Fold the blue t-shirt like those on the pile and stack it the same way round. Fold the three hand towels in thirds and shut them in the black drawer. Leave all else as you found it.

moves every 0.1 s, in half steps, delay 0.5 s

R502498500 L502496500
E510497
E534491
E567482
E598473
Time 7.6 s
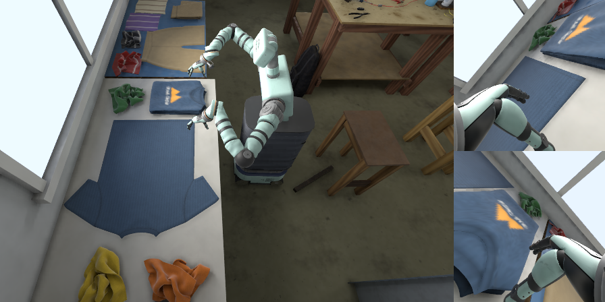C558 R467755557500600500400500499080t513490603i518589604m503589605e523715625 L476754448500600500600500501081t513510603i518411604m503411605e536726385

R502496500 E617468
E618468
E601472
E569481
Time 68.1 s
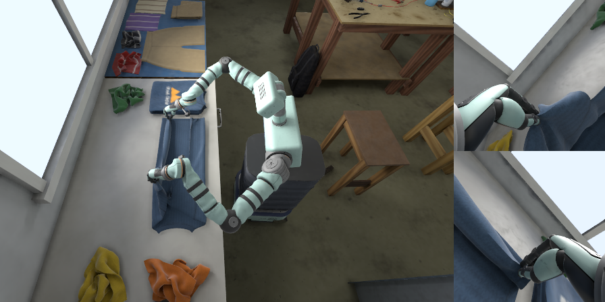C558 R428771477477597498403477493000t512529605i518541605m503541606e513710530 L434738358477597500597523500000t513469605i518459605m504461606e520728312

hold
hold
hold
hold
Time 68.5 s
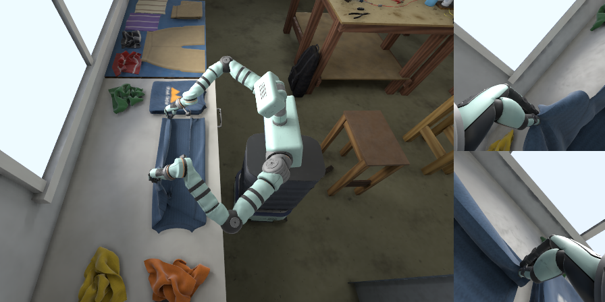C558 R430770477476597498403476493000t512529605i518541605m503541606e513709530 L436736358476597500597524500000t513469605i518459605m504461606e520727312

hold
hold
hold
L506496500
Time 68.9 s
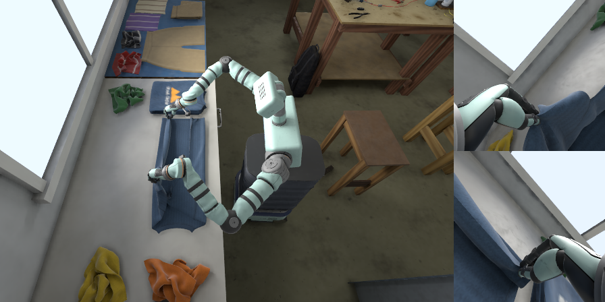C558 R429770477476597498403476493000t512529605i518541605m503541606e513709530 L436736358477597500597523500000t513469605i518459605m504461606e520727312

R504498500500500502500 L518500501500498502500
L532502503500496506500
R506496500500500504500 L540506504500496506500
R506496500 L542508504500496506500
R506500500500500504500 L542510504500496506500
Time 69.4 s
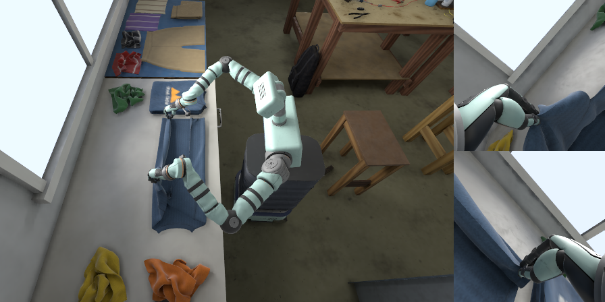C558 R429770477476597498403476493000t512529605i518541605m503541606e513709530 L436736358477597500597523500000t513469605i518459605m504461606e520727312

R504500500500500504500 L542512504500496506500
R504500500500500504500 L542514504500496508500
R506500500500500504500 L540516504500494508500
R506502500500500504500 L538522506500494506500
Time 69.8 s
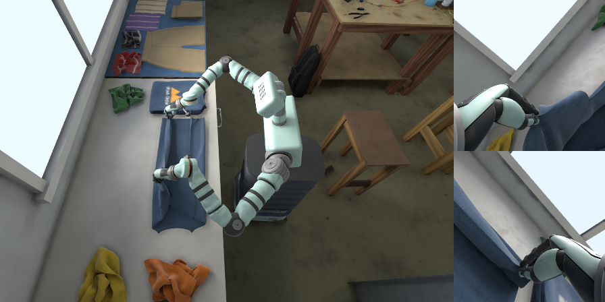C558 R429770477475597498404475493000t513529605i518541605m503541606e513710530 L441738359473596500596527502000t513469605i518459605m504461606e524727308

R506502500500500504500 L538526506500496506500
R506502500500500504500 L536528504500496508500
R506502500500500504500 L534530502500494508500
R506502500500500504500 L532536501500494508500
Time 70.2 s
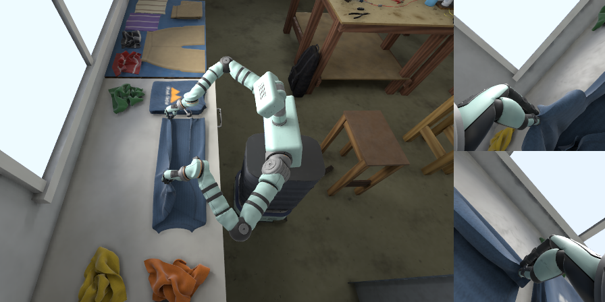C558 R430771477472596498404472493000t513529605i518541605m503541606e514711531 L451741359467594498594533506000t513469605i518459605m504461606e531728303

R506502500498500504500 L528540503500494508500
R504502500500500504500 L526538503498494506500
R502502502500500504500e496500496 L524536503498496504500
Re496492494 L522536503500496502500
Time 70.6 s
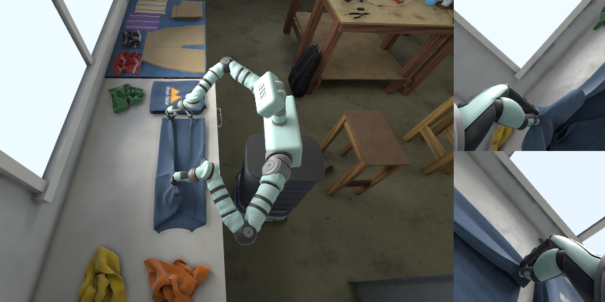C558 R431772477469595498405469493000t512529605i518541605m503541606e514712532 L457747360462592497592538509000t513469605i518459605m504461606e535729301

L520534501500496502500
L520534503498498504500
L518534503
R502498502e500516502 L514532503500498502500
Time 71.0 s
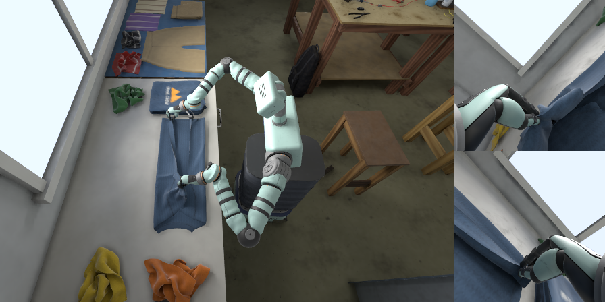C558 R431773477466594498406466493000t512529605i518541605m503541606e514713532 L464757361457590494589544513000t513469605i518458605m504461606e539735300

Re502522506 L512526503500496502500
L508514502
R502498502
hold
